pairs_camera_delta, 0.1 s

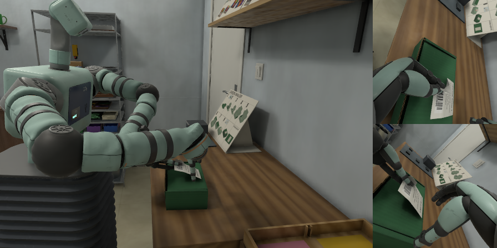R 28 133 792, 4 83 55, 20 -55 81, 68, tips 9 -10 103, 18 71 105, 4 71 105. L -34 139 868, 98 19 7, 15 -45 -88, 0, tips 12 -37 105, 19 -38 104, 4 -38 105. Camera 1276, 2 -96 -27

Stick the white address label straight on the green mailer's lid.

R: position x=+0 y=+0 z=+0 rotation rx=-0.1 ry=+0.0 rz=+0.0 grip=+1 thumb thumb_x=+0 thumb_y=+0 thumb_z=+0 index index_x=+0 index_y=-1 index_z=+0 middle middle_x=+1 middle_y=+0 middle_z=+0 | L: position x=-1 y=+3 z=+0 rotation rx=+2.5 ry=+0.7 rz=-0.5 thumb thumb_x=+6 thumb_y=-11 thumb_z=-4 index index_x=-2 index_y=+7 index_z=-3 middle middle_x=+0 middle_y=+3 middle_z=-2
